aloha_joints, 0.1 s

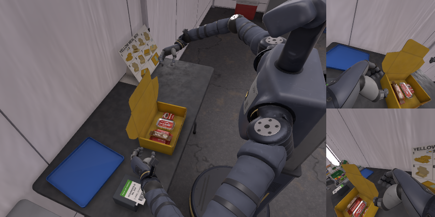R joints 81 63 -111 60 2 61 137, 569 -355 1031, -19 85 -50, 96 26 7, 40, tips 15 19 124, 21 74 125, 4 74 125, -12 75 121, -28 77 109. L joints 65 71 -109 106 51 16 86, 473 199 951, 2 -88 -47, -100 -2 0, 41, tips 15 -19 125, 21 -75 125, 4 -75 125, -12 -75 121, -27 -77 109. Torso joints 780. Base. Camera 219 621 1759, 25 -63 -73, -94 -34 -3
[1.134, 1.245, -1.897, 1.849, 0.892, 0.281, 1.494, 0.42, 0.015, -0.019, 0.125, 0.021, -0.075, 0.125, 0.004, -0.075, 0.125, -0.012, -0.075, 0.121, -0.027, -0.077, 0.109, 1.407, 1.097, -1.936, 1.048, 0.031, 1.067, 2.387, 0.41, 0.015, 0.019, 0.124, 0.021, 0.074, 0.125, 0.004, 0.074, 0.125, -0.012, 0.075, 0.121, -0.028, 0.077, 0.109, 0.780, 0.000, 0.000, 0.000]

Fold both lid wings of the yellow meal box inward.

[1.209, 1.166, -1.992, 1.684, 0.796, 0.473, 1.716, 0.42, 0.015, -0.019, 0.125, 0.021, -0.075, 0.125, 0.004, -0.075, 0.125, -0.012, -0.075, 0.121, -0.027, -0.076, 0.109, 1.301, 1.051, -1.897, 0.969, 0.159, 1.100, 2.394, 0.42, 0.015, 0.019, 0.125, 0.021, 0.074, 0.125, 0.004, 0.074, 0.125, -0.012, 0.076, 0.121, -0.028, 0.077, 0.109, 0.780, 0.000, 0.000, 0.000]
